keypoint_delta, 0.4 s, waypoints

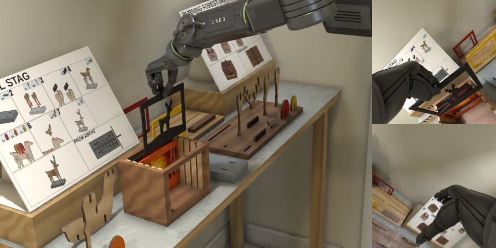R 109 244 1818, 0 100 0, -82 0 57, 81, tips 13 -10 103, 18 89 104, 3 89 105, -11 90 102, -24 88 86. L -80 475 1368, -8 100 6, 83 10 -55, 0, tips 12 -34 104, 19 -43 105, 5 -44 105, -8 -36 48, -18 -35 42. Base. Camera 763, -2 38 93, 100 5 0

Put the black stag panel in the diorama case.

R500500500500500500500500500 L494510476499501500499501500t505470482i496518491m499514491r500500500l501501501 B500500500
